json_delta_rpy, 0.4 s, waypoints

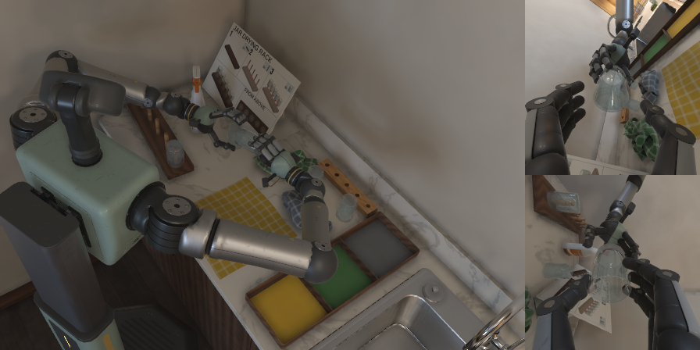R 554 -153 1143, 17 98 4, -16 -2 99, 51, tips 0 -38 145, 23 23 147, 0 30 146, -23 21 146. L 554 -65 1140, 15 -99 -8, -43 1 -90, 83, tips 0 51 145, 23 -49 147, 0 -49 147, -23 -49 147. Base. Camera -400 -730 2320, 56 32 -76, 57 -82 8

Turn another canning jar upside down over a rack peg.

{"right": {"position": {"x": -0.1, "y": -0.1, "z": 0.3}, "rotation": {"roll": 0.1, "pitch": 0.0, "yaw": 0.0}, "grip": 0.28, "thumb": {"thumb_x": 0.0, "thumb_y": 13.4, "thumb_z": -1.9}, "index": {"index_x": 0.0, "index_y": -7.7, "index_z": -2.0}, "middle": {"middle_x": 0.0, "middle_y": -6.7, "middle_z": -1.2}, "ring": {"ring_x": 0.0, "ring_y": -6.7, "ring_z": -2.0}}, "left": {"position": {"x": 0.2, "y": -26.2, "z": -1.3}, "rotation": {"roll": 0.0, "pitch": 0.0, "yaw": 0.1}, "grip": 0.65, "thumb": {"thumb_x": 0.0, "thumb_y": -2.0, "thumb_z": 0.0}, "index": {"index_x": 0.0, "index_y": 1.0, "index_z": 0.0}, "middle": {"middle_x": 0.0, "middle_y": 0.3, "middle_z": 0.0}, "ring": {"ring_x": 0.0, "ring_y": 1.0, "ring_z": 0.0}}}
